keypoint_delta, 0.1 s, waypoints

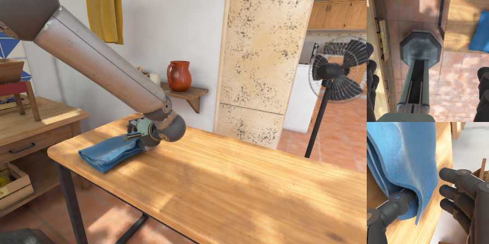R -155 323 626, -55 47 69, -30 -88 36, 29, tips 0 -25 145, 23 23 147, 0 22 146, -23 23 147. L -504 -153 847, 0 100 0, 85 0 -52, 126, tips 0 76 145, 23 -74 147, 0 -74 147, -23 -74 147. Camera 1154, 1 39 92, 100 -2 0

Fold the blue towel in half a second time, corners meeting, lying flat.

R494497493500498500502507497t500500500i500499500m500501500r500500500 L500500500500500500500500500
